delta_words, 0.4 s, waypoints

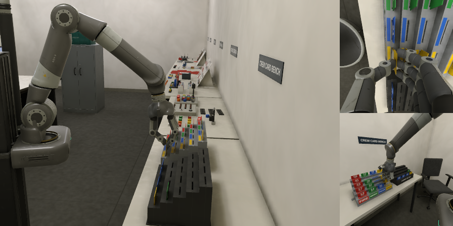R -2 447 1233, 20 98 -2, 98 -20 -9, 0, tips 0 -12 175, 30 8 177, 0 9 177, -30 9 177. Base. Camera 567, 1 26 97, 100 -2 0

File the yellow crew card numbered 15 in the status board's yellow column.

R left 3 down 26 tipnear 1 ccw 1 tipright 12t500509496i500497498m500496498r500496498 B500500500
